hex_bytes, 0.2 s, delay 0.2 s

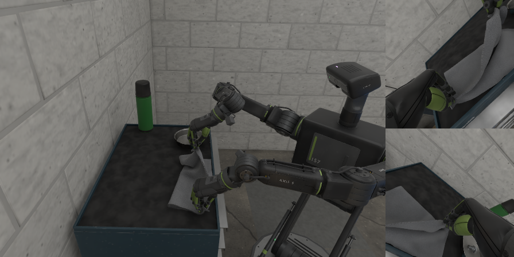R 26 547 834, -13 99 0, -99 -13 1, 0, tips 11 45 124, 23 51 126, 6 53 127, -13 47 122, -28 49 109. L 46 636 618, -10 99 3, 97 10 -21, 1, tips 11 -35 125, 21 -50 126, 4 -52 126, -13 -47 121, -28 -49 110. Camera 673, 1 49 87, 100 -2 0

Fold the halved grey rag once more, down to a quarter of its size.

800800800800800800FFF8008008008008008008008008008008008008008008008057FF7FE800800800FFF7F88128118037F4806800800800800800800800800800
